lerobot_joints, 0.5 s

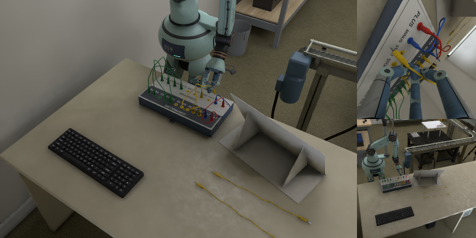R joints -69 46 136 59 -51 0, 270 330 120, 70 12 -71, 70 13 71, 6, tips 0 -16 147, -2 4 139, 10 -9 130. Torso joints 311. Base. Camera 1338 881 1147, -58 -39 -71, -56 83 0
{"j1.pos": -68.8, "j2.pos": 45.6, "j3.pos": 136.1, "j4.pos": 58.9, "j5.pos": -50.8, "j6.pos": 0.0, "grip.pos": 4, "thumb_x.pos": 0.0, "thumb_y.pos": -16.0, "thumb_z.pos": 146.7, "index_x.pos": -2.3, "index_y.pos": 3.6, "index_z.pos": 138.9, "middle_x.pos": 9.6, "middle_y.pos": -8.9, "middle_z.pos": 130.3, "t1.pos": 311.2, "forward.pos": 0.0, "left.pos": 0.0, "turn_left.pos": 0.0}

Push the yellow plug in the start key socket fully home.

{"j1.pos": -69.5, "j2.pos": 38.2, "j3.pos": 138.4, "j4.pos": 62.9, "j5.pos": -48.9, "j6.pos": -2.6, "grip.pos": 6, "thumb_x.pos": 0.0, "thumb_y.pos": -16.0, "thumb_z.pos": 146.6, "index_x.pos": -9.4, "index_y.pos": -4.0, "index_z.pos": 132.1, "middle_x.pos": 10.6, "middle_y.pos": -3.8, "middle_z.pos": 132.0, "t1.pos": 311.3, "forward.pos": -0.1, "left.pos": 0.0, "turn_left.pos": 0.0}
